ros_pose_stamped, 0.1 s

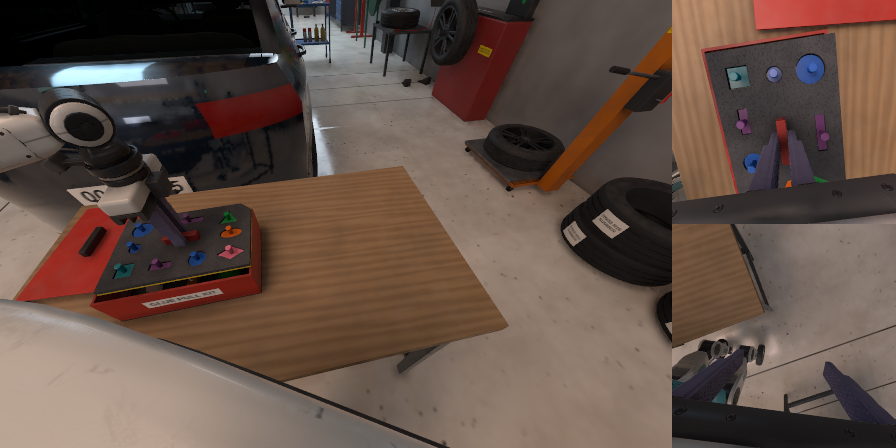R 337 -380 333, 0 0 -100, 0 -100 0, 128. L 335 438 122, 1 0 -100, 87 50 1, 13. Base. Head 17 49. Camera 145 23 519, 62 19 -76, 30 -96 0
right_pose: {position: {x: 0.3370, y: -0.3799, z: 0.3331}, orientation: {x: -1.000, y: 0.000, z: 0.001, w: 0.000}}
right_gripper: {position: 0.1280}
left_pose: {position: {x: 0.3354, y: 0.4380, z: 0.1222}, orientation: {x: 0.501, y: 0.865, z: 0.002, w: 0.003}}
left_gripper: {position: 0.0134}
base: {forward: 0.0000, left: 0.0000, turn_left: 0.000}
head: {pan: 0.300, tilt: 0.860}

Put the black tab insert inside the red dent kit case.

right_pose: {position: {x: 0.3366, y: -0.3800, z: 0.3332}, orientation: {x: -1.000, y: 0.000, z: 0.000, w: 0.000}}
left_pose: {position: {x: 0.3246, y: 0.4404, z: 0.1202}, orientation: {x: 0.501, y: 0.865, z: 0.000, w: 0.001}}
left_gripper: {position: 0.0000}
base: {forward: 0.0000, left: -0.0001, turn_left: 0.000}
head: {pan: 0.298, tilt: 0.860}
